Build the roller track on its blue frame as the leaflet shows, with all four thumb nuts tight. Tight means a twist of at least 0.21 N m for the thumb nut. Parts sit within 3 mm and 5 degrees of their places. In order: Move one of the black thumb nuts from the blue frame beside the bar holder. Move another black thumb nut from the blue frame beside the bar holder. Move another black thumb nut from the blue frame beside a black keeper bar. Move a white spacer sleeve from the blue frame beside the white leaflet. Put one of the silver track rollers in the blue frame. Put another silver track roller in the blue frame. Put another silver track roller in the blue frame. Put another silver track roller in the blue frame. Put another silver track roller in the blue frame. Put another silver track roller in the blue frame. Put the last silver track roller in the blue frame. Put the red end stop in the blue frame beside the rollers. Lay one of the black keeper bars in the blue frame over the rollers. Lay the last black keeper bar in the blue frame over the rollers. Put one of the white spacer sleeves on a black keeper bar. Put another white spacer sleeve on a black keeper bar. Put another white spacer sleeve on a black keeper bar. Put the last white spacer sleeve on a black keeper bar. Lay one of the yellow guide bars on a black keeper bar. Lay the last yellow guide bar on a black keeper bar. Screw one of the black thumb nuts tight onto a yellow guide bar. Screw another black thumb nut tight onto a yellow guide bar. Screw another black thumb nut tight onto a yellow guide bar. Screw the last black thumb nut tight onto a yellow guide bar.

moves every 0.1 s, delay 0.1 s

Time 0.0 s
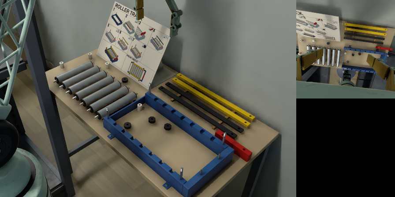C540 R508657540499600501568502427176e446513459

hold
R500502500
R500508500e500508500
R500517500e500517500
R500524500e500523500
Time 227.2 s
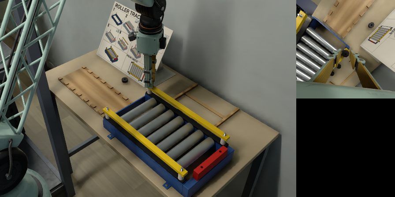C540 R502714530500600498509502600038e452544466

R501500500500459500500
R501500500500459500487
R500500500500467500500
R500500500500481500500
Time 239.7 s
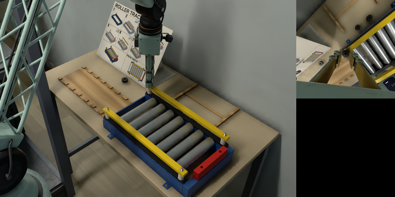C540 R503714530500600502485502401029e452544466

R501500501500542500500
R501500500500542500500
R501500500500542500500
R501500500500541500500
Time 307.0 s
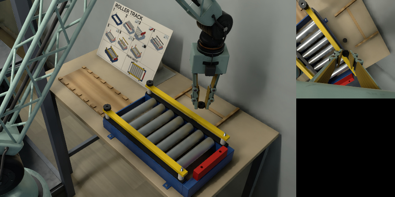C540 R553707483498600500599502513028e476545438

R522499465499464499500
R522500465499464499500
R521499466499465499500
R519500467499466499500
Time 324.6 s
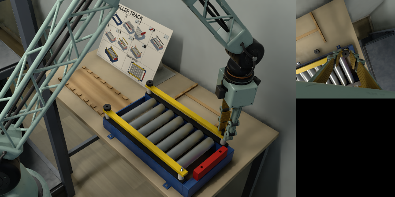C540 R570714457499600502529502404038e488549427

R500500500500458500500
R500500500500457500500
R500500500500458500500
R501500500500458500500
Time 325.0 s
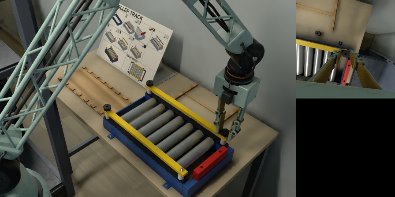C540 R570714457498600501584502445038e489549427

R500500500500458500500
R500500500500458500500
R500500500500458500500
R500500500500458500500
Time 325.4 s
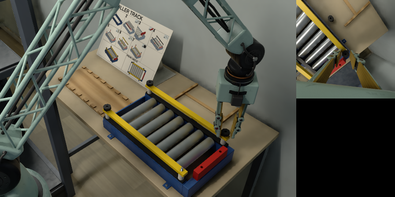C540 R570714456498600500600502496038e489550427

R500500500500458500500
R500500500500458500500
R500500500500458500500
R500500500500458500500
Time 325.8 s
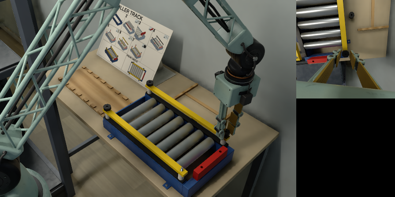C540 R570714456498600499579502561038e489550427

R500500500500457500500
R500500500500457500500
R500499500500458500500
R500499500500458500488
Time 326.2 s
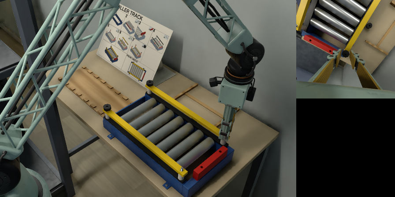C540 R570714456499600498535502594038e489550427

R500500500500467500500
R500501500501481500500
R500501500501492500500
R500500499500498500500
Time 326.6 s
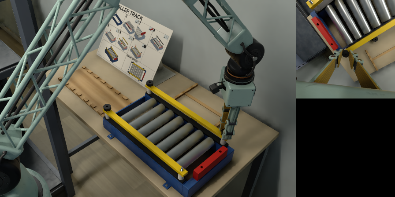C540 R570714456500600498495502600029e488549427

hold
R500500500500501500496
hold
hold
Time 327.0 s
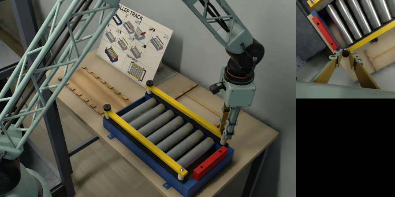C540 R570714456500600498495502600029e488549427

R500500499500517500500
R500500499500534500500
R500500499500542500500
R500500500500543500500
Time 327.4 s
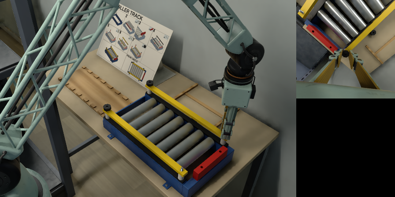C540 R570714456500600498526502597029e488549427

R500500500500543500500
R500500500500542500500
R500500500500542500500
R500500500500542500500
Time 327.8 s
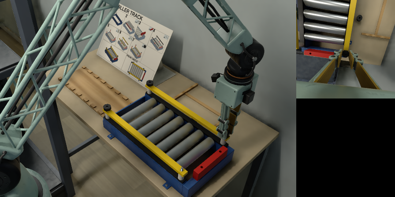C540 R570714456499600499582502557029e488549427

R500500500500543500500
R500500500500542500500
R500500500500542500500
R500500500500542500500
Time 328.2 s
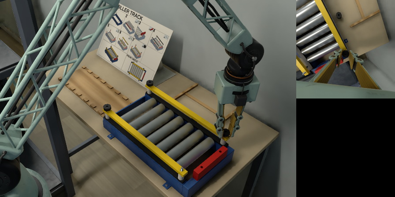C540 R570714456498600500600502506029e488549427

R500500500500543500500
R501500500500542500500
R501500500500542500500
R501500500500542500500
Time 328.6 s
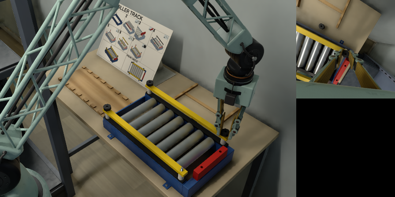C540 R570714457499600501581502441029e488549427

R501500500500543500500
R501500500500543500500
R501500500500542500500
R501500500500542500500
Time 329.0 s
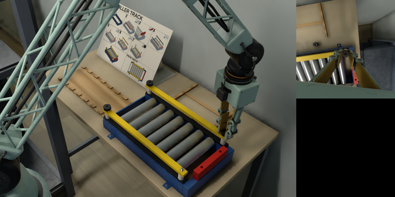C540 R570714457499600501538501407029e488549427

R501500500500542500500
R501500500500542500500
R501500500500542500500
R501500499500542499500
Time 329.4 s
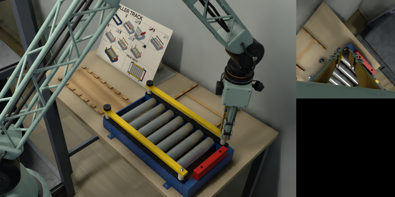C540 R570714457500600501470501405029e489550427

R501500499500542499500
R501500499500542500500
R501500499500543500500
R501500499500543500500
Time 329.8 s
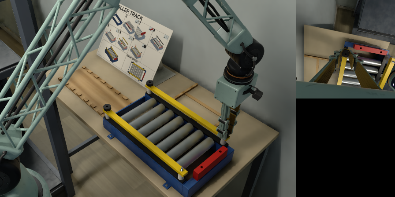C540 R570714456501600501425501434029e488550427

R501500499500542499500
R501500499500542500500
R501500499500542500500
R501500499500543500500
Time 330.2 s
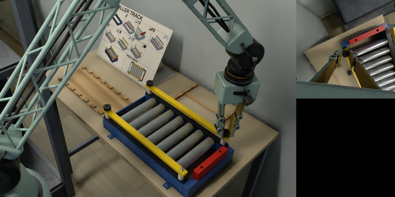C540 R570714456501600500400501497029e489550427

R501500499500543499500
R501500499500543500500
R501500499500542500500
R500500499500542500514
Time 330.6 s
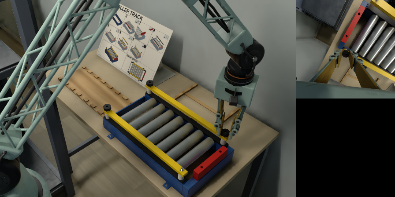C540 R570715456501600500417501556029e489550427

R500500499500533500509
R500500499500519500500
R500500500499508500500
hold
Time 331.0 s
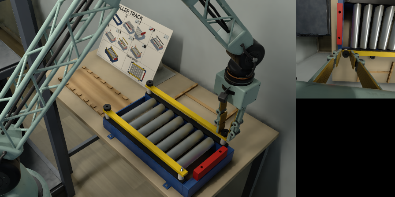C540 R570714456501600499441502580038e489550426

hold
hold
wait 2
R500500500500483500500
R500500500500466500500
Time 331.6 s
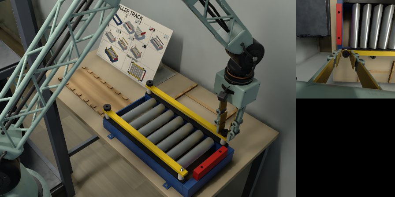C540 R570715456501600498441502581038e489550427

R500500500501459500500
R500500500501459500500
R500500500500459500500
R500500500500459500500
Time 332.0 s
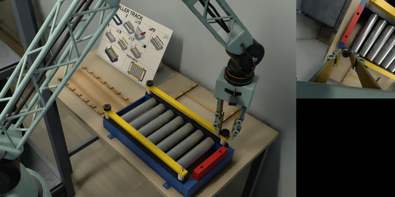C540 R570715456502600500408502539038e489550426

R500500500500459500500
R500500500500459500500
R500500500500459500500
R500500500500459500500
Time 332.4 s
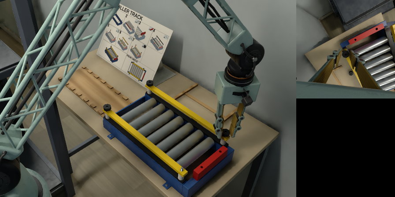C540 R570715456502600501402502479038e489550427

R500500500500459500500
R500500500500459500500
R500500500500459500500
R500500500500459500500
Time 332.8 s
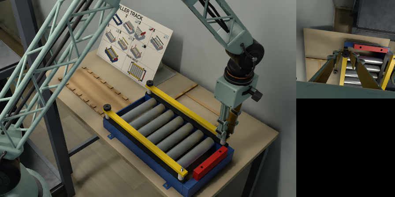C540 R570715456501600502431502427038e489550427

R500500500500459500500
R500501500500459500500
R500501500500459500500
R500500500500459500500
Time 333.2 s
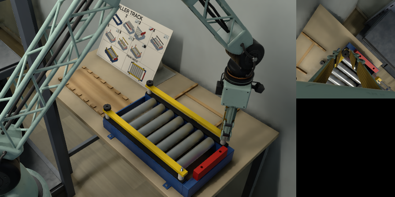C540 R570715456500600502492502400038e489550427

R500499500500459500500
R500500500500459500500
R500500500500459500500
R500500500500459500500
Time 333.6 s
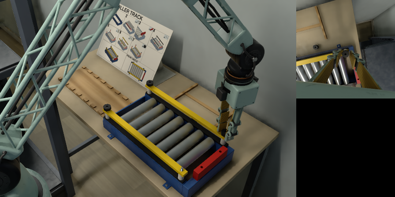C540 R570715456499600502544502410038e489550427

R500499500500459500500
R500500500500459500500
R500500500500459500500
R500500500500459500500
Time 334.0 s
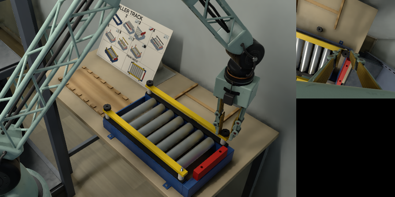C540 R570715456498600501587502451038e489550427

R501500500500459500500
R500500500500459500500
R500500500500459500500
R500500500500459500500
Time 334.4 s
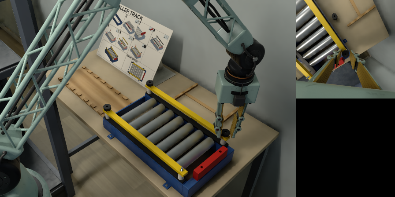C540 R570715456498600499599502516038e489550427

R500500500500460500500
R500500500500459500500
R500500500500459500500
R500500500500459500500
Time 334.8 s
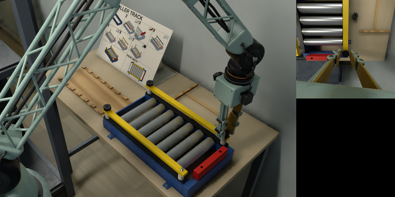C540 R570715456499600498577502564038e489550427

R500500500500459500500
R500499500501459500500
R500500500501459500500
R500500500500463500488
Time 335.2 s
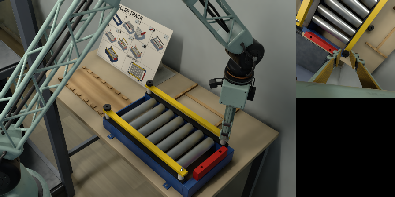C540 R570715456500600498527502596038e489550427

R500500500500476500500
R500500500500488500500
hold
hold
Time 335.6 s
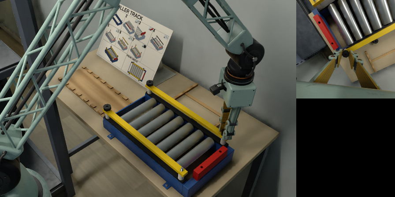C540 R570715456500600498489502599029e489550427

hold
R500500500500500500495
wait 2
R500500499500517500500
R500500499500534500500
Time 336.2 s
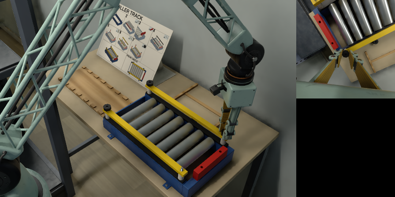C540 R570715456500600498497502600029e489550427

R500500500500541500500
R500500500500541500500
R500500500500542500500
R500500499500542500500
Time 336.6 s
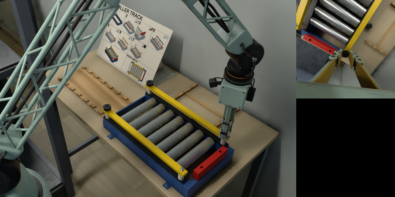C540 R570715456499600499555502584029e488549427

R500500499500541500500
R500500499500541500500
R500500499500541500500
R500500499500541500500
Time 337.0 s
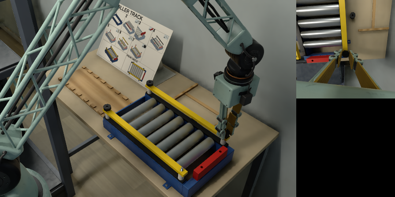C540 R570715456499600499592502538029e488549427

R500500499500541500500
R500500500500541500500
R500500500500541500500
R500500500500541500500
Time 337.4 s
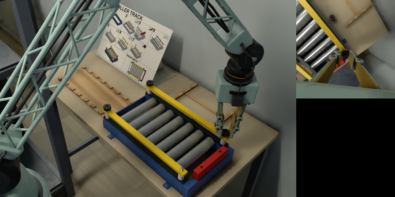C540 R570715457498600500599502486029e488549427

R500500499500541500500
R500500499500541500500
R500500499500542500500
R500500500500541500500
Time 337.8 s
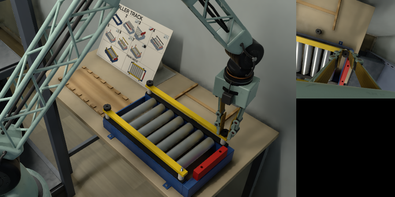C540 R570715457499600501568502427029e488549427

R500500500500541500500
R500500500500541500500
R500500500500541500500
R500500499500541500500
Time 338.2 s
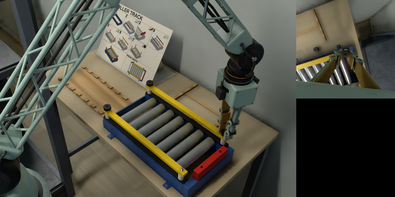C540 R570715457499600502522502402029e489550427

R500500499500541500500
R500500499500541500500
R500500499500541500500
R500500499500541500500
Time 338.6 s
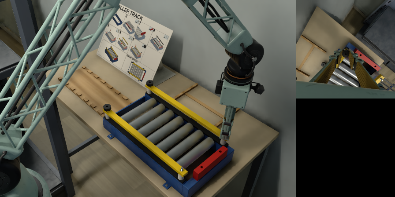C540 R570715457501600502456502410029e489550427

R500500499500541500500
R500500499500541500500
R500500499500541500500
R500500499500541500500
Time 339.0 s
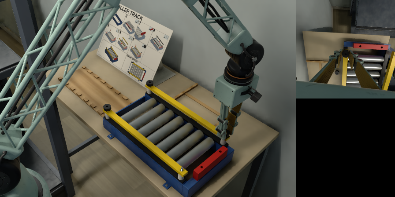C540 R570715456501600501413502451029e489550427

R500500499500541500500
R500500499500542500500
R500500499500541500500
R500500499500541500500
